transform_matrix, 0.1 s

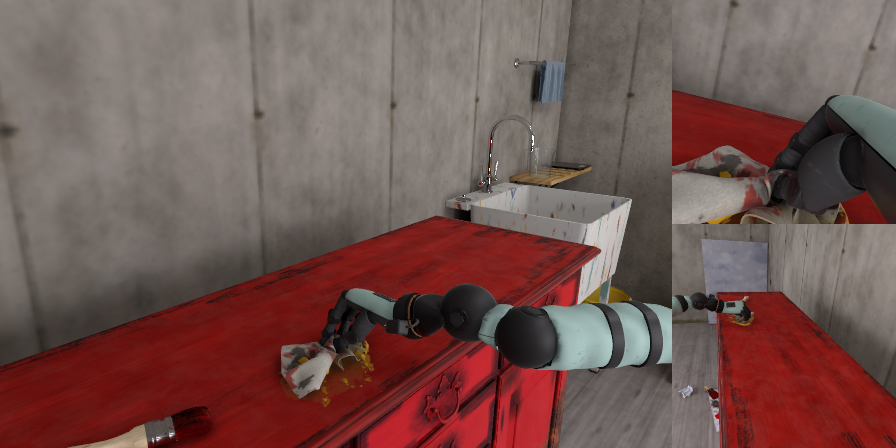R 588 400 967, 54 31 -78, 84 -23 49, 0, tips 13 39 125, 21 51 126, 5 53 126, -10 42 119, -28 48 109. Base. Camera 85 899 1360, 67 -69 -27, -72 -69 -1
matrix: 0.024 0.839 0.543 0.588 0.922 -0.229 0.312 0.400 0.387 0.493 -0.779 0.967; gripper: 0.000; thumb: 0.013 0.039 0.125; index: 0.021 0.051 0.126; middle: 0.005 0.053 0.126; ring: -0.010 0.042 0.119; little: -0.028 0.048 0.109
base: 0.000 0.000 0.000

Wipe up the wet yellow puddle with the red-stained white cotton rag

matrix: 0.032 0.837 0.546 0.592 0.922 -0.236 0.308 0.390 0.387 0.493 -0.779 0.965; thumb: 0.021 0.084 0.097; index: 0.019 0.025 0.112; middle: 0.005 0.038 0.118; little: -0.029 0.048 0.109
